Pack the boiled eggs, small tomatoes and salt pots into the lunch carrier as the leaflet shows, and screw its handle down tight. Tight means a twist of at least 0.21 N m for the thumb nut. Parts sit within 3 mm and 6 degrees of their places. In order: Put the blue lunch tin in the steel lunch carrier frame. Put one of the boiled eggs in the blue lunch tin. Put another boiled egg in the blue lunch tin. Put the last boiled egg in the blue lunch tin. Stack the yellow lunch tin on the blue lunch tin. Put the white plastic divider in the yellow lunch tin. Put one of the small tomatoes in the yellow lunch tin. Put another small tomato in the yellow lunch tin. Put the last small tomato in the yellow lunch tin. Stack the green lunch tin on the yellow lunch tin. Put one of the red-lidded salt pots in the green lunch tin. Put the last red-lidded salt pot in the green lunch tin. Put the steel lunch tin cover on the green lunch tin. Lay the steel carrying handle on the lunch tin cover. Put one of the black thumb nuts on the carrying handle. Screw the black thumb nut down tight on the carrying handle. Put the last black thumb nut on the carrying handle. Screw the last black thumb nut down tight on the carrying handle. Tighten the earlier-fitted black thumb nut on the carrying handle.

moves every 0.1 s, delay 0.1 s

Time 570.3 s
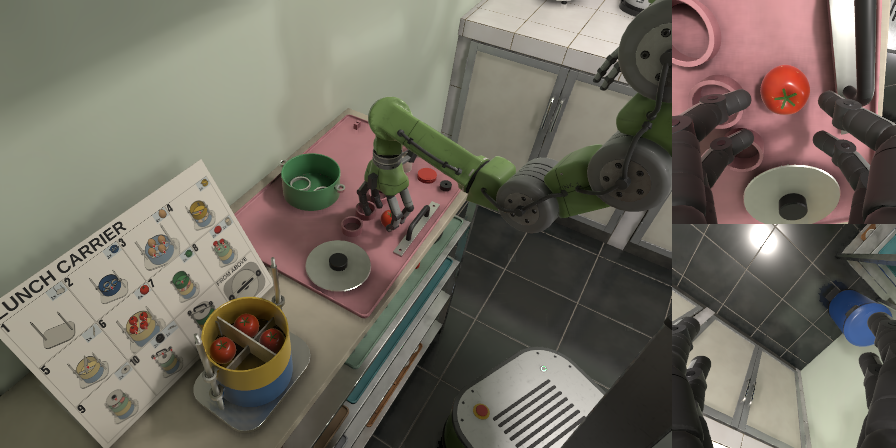C547 R676670529499600500401499488126t518426647i518574647m482574647r482426647e677626454 L522709448503600497566496425052t519534647i518466647m482466646r482534647e577645397

L501505499
L501501499
hold
hold
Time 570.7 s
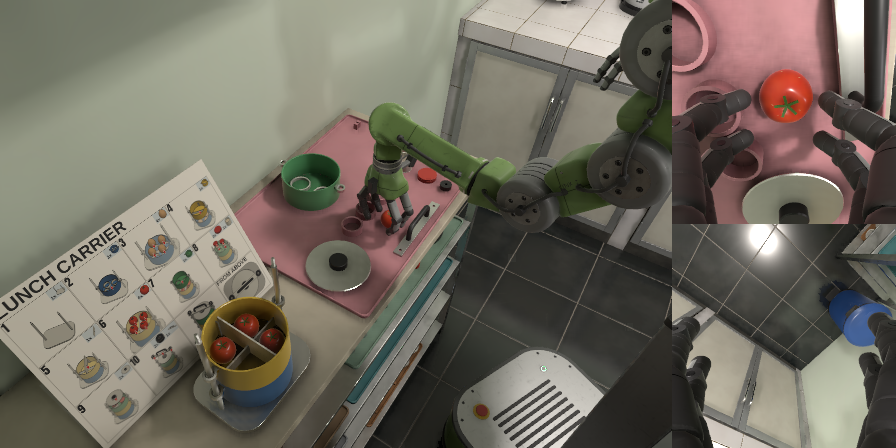C547 R677670529499600500401499488126t518426647i518574647m482574647r482426647e677625454 L523711449503600497566496425052t519534647i518466647m482466646r482534647e577645397

Lt500497500i500503500m500503500r500497500
Lt500491500i500509500m500508500r500492500
Lt500488500i500512500m500512500r500488500
Lt500487500i500512500m500512500r500488500
Lt500499500i500500499m500512500r500488500
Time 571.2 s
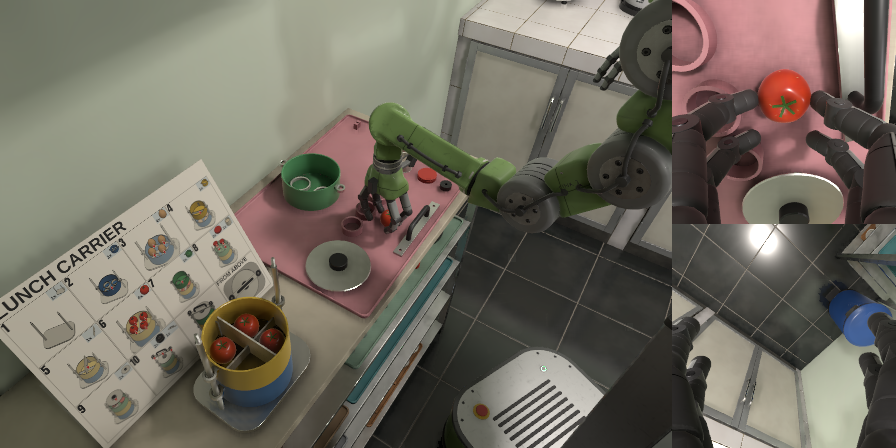C547 R676670529499600500401499488126t518426647i518574647m482574647r482426647e677625454 L523711449502600497566496425038t519526647i518473647m482475647r482525647e577645397

Lt500496498i500506498m500502499r500498499
Lt500491496i500515495m500507497r500493497
Lt500485495i500522493m500512494r500488494
Lt500484495i500524492m500515494r500485494
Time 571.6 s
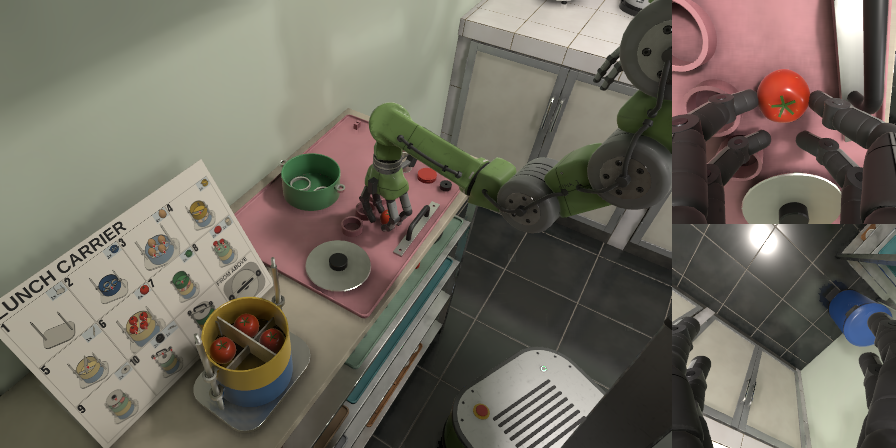C547 R676670529499600500401499488126t518426647i518574647m482574647r482426647e677625454 L523711449502600497566496425036t519525647i518473647m482483645r482517645e577645397

Lt500484495
Lm500505499
Lt500484495r500498500
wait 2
L500498499
L500488499
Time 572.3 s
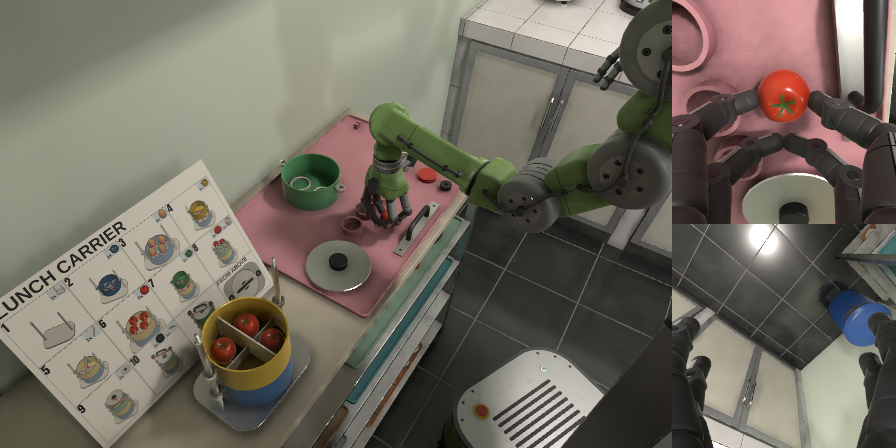C547 R676670529499600500401499488126t518426647i518574647m482574647r482426647e677625454 L523711449502600497566496425035t519525647i518474647m482493642r482507642e577645397

L500477500
L501475500
L501480499
L501489498
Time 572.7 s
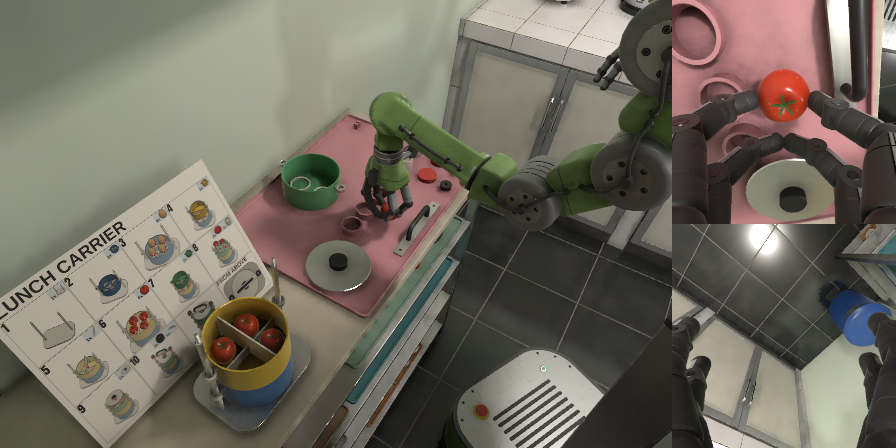C547 R676670529499600500401499488126t518426647i518574647m482574647r482426647e677625454 L522704449502600497566497425035t519524647i518474647m482493642r482507642e577644397

L500495499
hold
hold
L499486497
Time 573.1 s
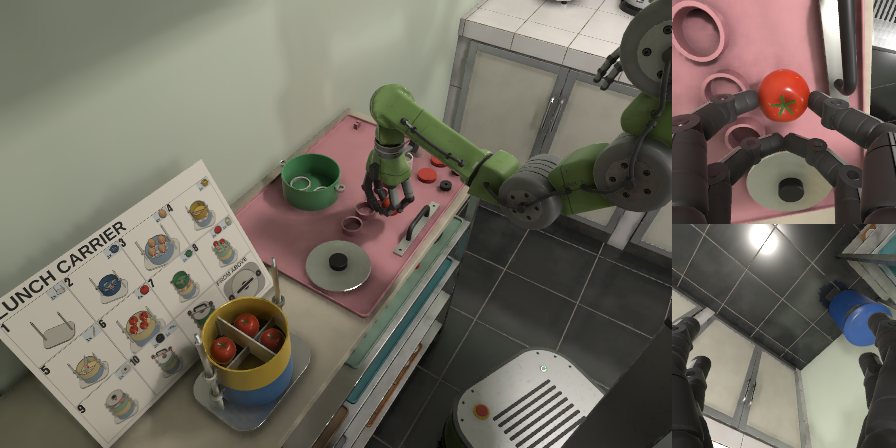C547 R676670529499600500401499488126t518426647i518574647m482574647r482426647e677625454 L523701448502600497566496425035t519524647i518474647m482493642r482507642e577643397

L497471493500499500500
L490462482500496500500
L483462471500492500500
L479462464500490500500
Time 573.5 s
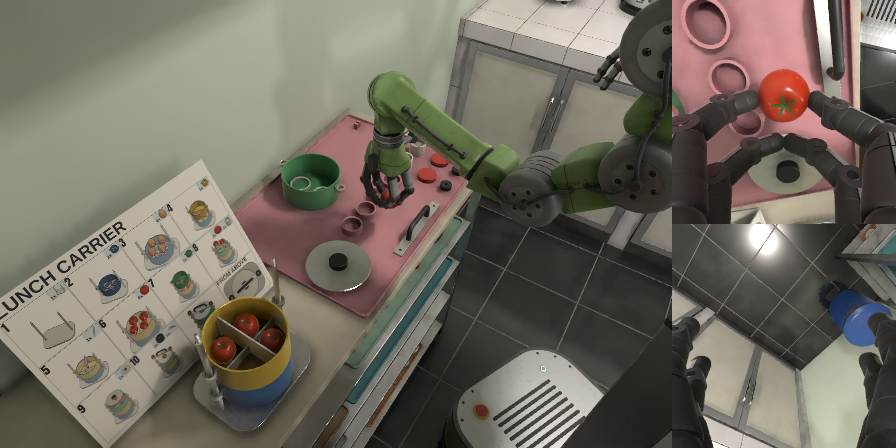C547 R676670529499600500401499488126t518426647i518574647m482574647r482426647e677625454 L521691445502600497568497427035t519524647i518474647m482493642r482507642e576641396

L478463461499489500500
L477464461499489499500
L476464461499490499500
L477464460499490500500
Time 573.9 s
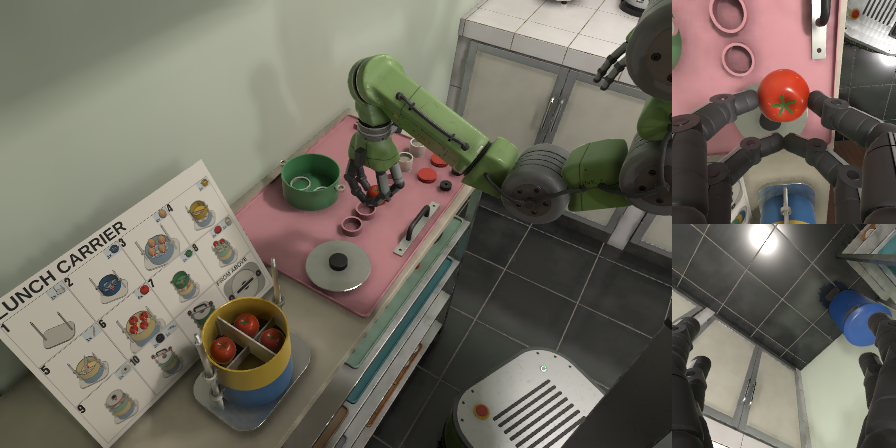C547 R676670529499600500401499488126t518426647i518574647m482574647r482426647e677625454 L512676430502600498578497437035t519524647i518474647m482493642r482507642e574634393

L478464459499490500500
L478465458499489500500
L477466458499489500500
L476469457499489500500
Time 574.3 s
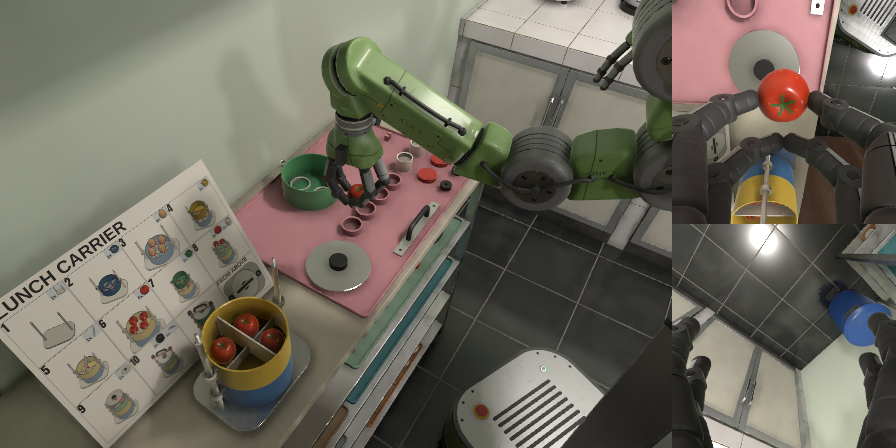C547 R676670529499600500401499488126t518426647i518574647m482574647r482426647e677625454 L502662414503600499586497449035t519524647i518474647m482493642r482507642e569624390

L476472457499489500500
L475477455500489500500
L474483453500488500500
Re500501500 L472487451499487501500e478482486
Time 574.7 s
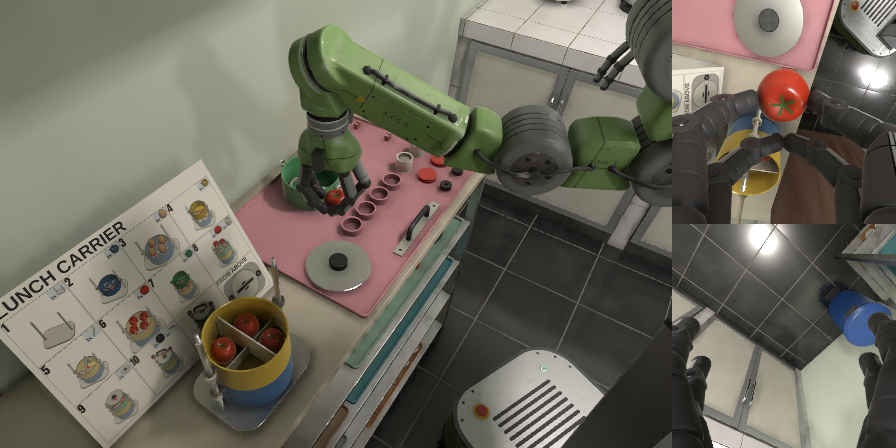C547 R676670529499600500401499488126t518426647i518574647m482574647r482426647e677625454 L492650396504600499593496464034t519524647i518474647m482493642r482507642e562613385

L472491451499487501500e476485485
L472495451500487501500e473491484
L472500452500486501500e472494482
L471503452499486501500e472491481
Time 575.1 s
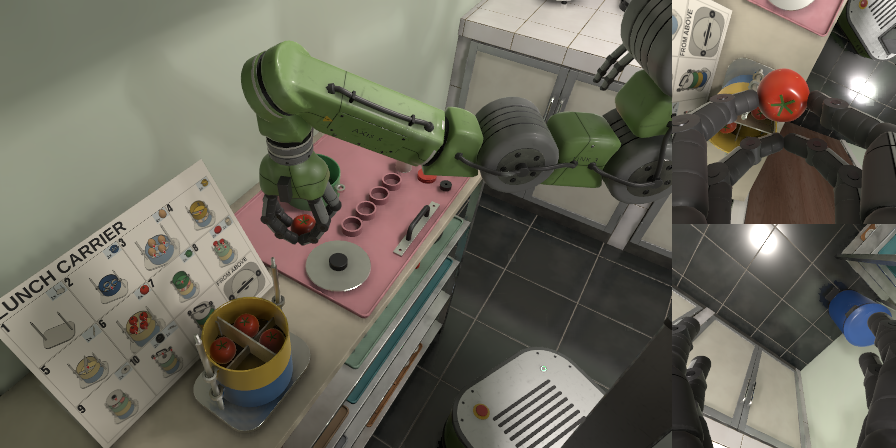C547 R676670529499600500401499488126t518426647i518574647m482574647r482426647e677625454 L481647376504600500598496482034t519524647i518474647m482493642r482507642e552607379

L471506453499487501500e473492480
Re500500501 L473512454499486501500e474500479
L475520457499486502500
L479531463499489502500
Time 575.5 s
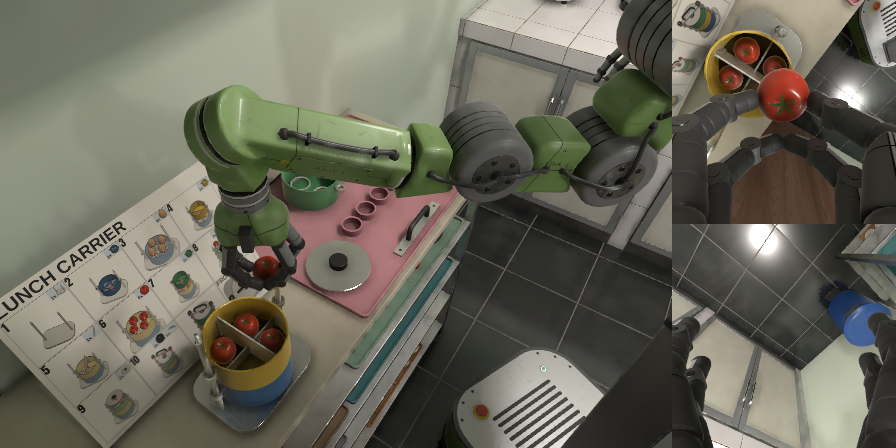C547 R676670529499600500401499488126t518426647i518574647m482574647r482426647e677626454 L469650357505600500600495501034t519524647i518474647m482493642r482507642e540603370

L484540471499493502500
L491544482500496502500
L496540490
L499532496
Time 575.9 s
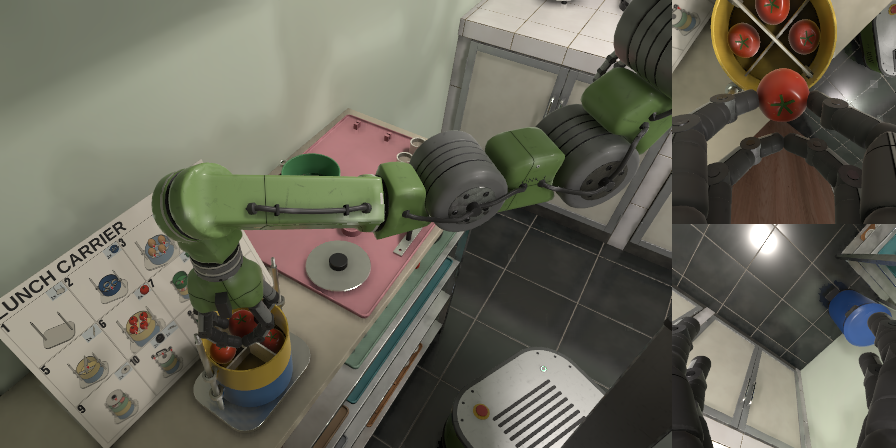C547 R676669529499600500401499488126t518426647i518574647m482574647r482426647e677626454 L462665344505600501599495513034t519524647i518474647m482493642r482507642e533610364

L501523500
L501512501
hold
hold
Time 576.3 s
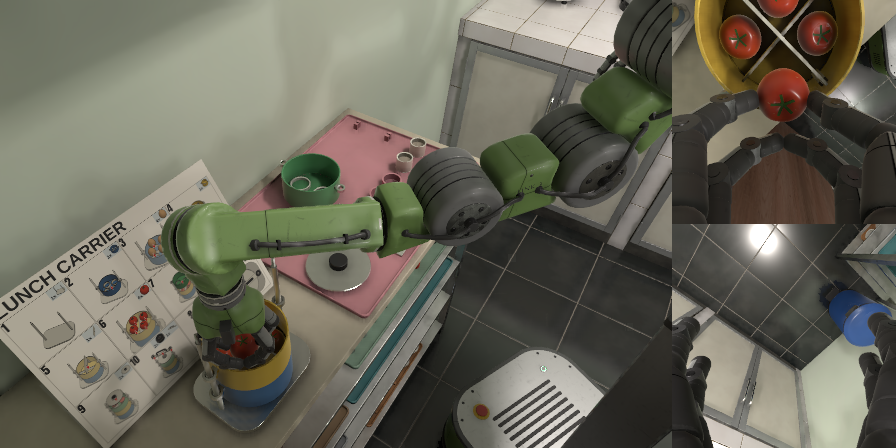C547 R676670529499600500401499488126t518426647i518574647m482574647r482426647e677626454 L461675343504600500599496513034t519524647i518474646m482493642r482507642e533615363

hold
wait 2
L502499501
L503499501
hold
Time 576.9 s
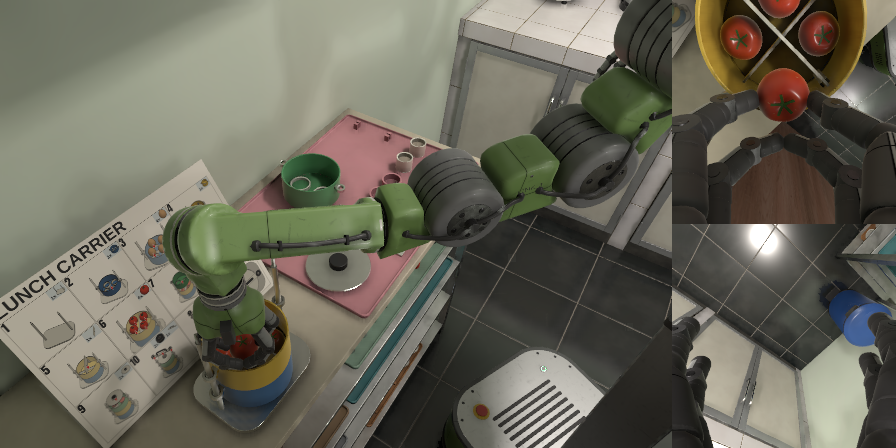C547 R676670529499600500401499488126t518426647i518574647m482574647r482426647e677626454 L461675343503600500599497513034t519524647i518474646m482493642r482507642e534615363

hold
hold
L500501499500501499500
L500504499501502499500
L500507501
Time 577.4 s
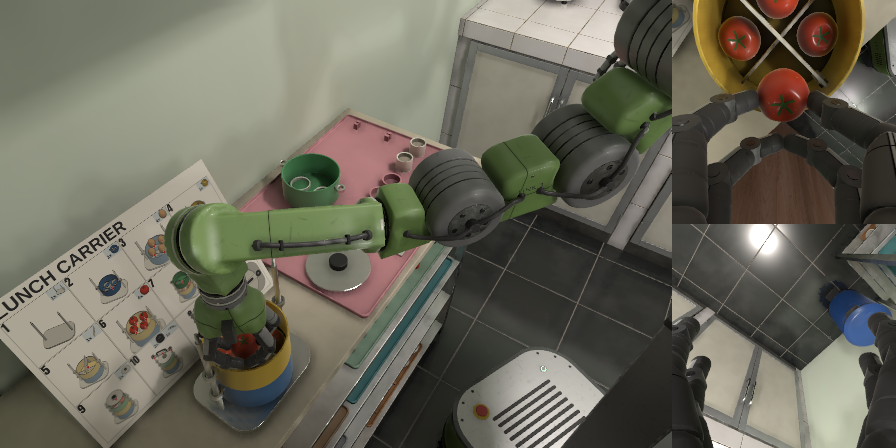C547 R676670529499600500401499488126t518426647i518574647m482574647r482426647e677626454 L461676343504600500599496513034t519524647i518474646m482493642r482507642e533615363

L501509501500501500500
L501510501
L502510500
L502510499500500501500
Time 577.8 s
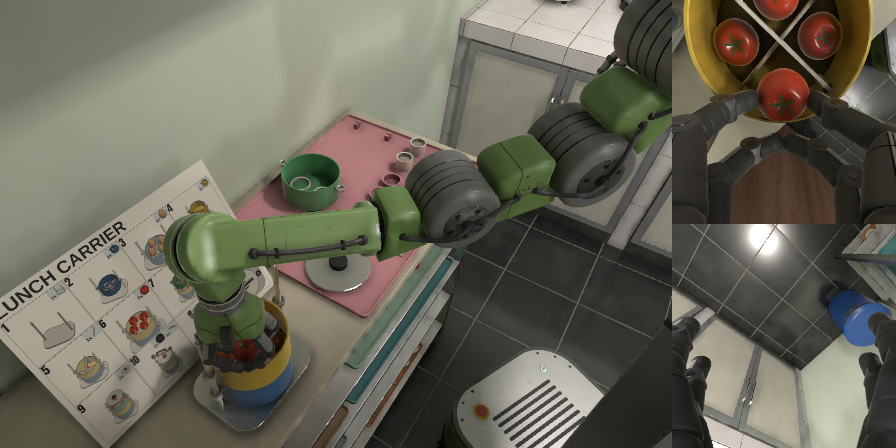C547 R676670529499600500401499488126t518426647i518574647m482574647r482426647e677626454 L461680343505600501599495511034t519524647i518474646m482493642r482507642e533616363

L502510499
L502510500
L501509500
L501508500t500487496i500521494m500499500r500500499
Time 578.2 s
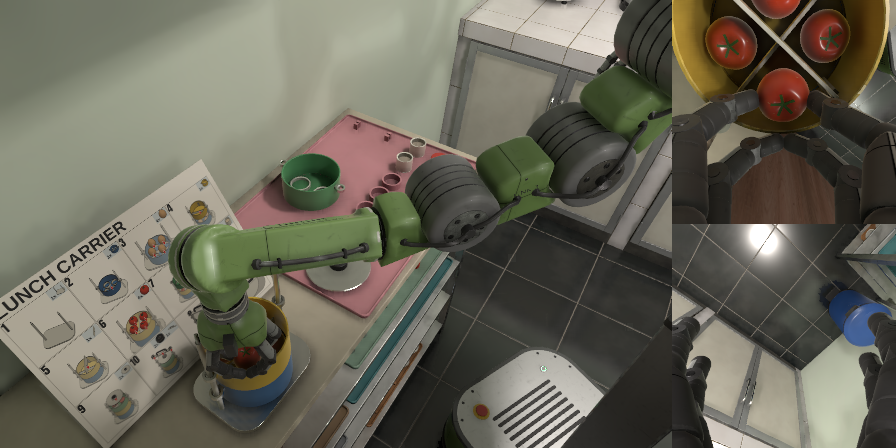C547 R676670529499600500401499488126t518426647i518574647m482574647r482426647e677626454 L461684343504600501599496511034t519524647i518474646m482494641r482507642e533618363

L501505500t500489497i500517495m500496501r500503501
L501503500
L501502500m500498501
hold
